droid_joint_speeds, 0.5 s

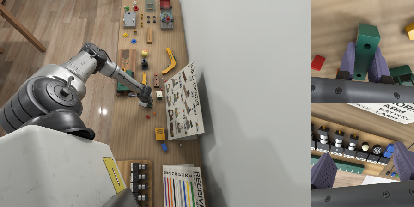R joints -57 2 0 142 0 -86 1, 60 -240 210, -2 -1 -100, 2 -100 1, 94. L joints 24 55 -82 86 47 -44 -6, 304 382 32, 0 0 -100, 80 61 0, 24. Torso joints 614. Base. Head 61 69. Camera 187 48 937, 18 31 -93, 87 -49 0

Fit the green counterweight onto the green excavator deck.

[0.00, 0.00, 0.00, 0.00, 0.00, 0.00, 0.00, 0.00, -0.18, 0.55, 0.18, 0.43, 0.12, 0.07, 0.55, 0.87, 0.000, 0.000, 0.000, 0.000, 0.00, 0.00]
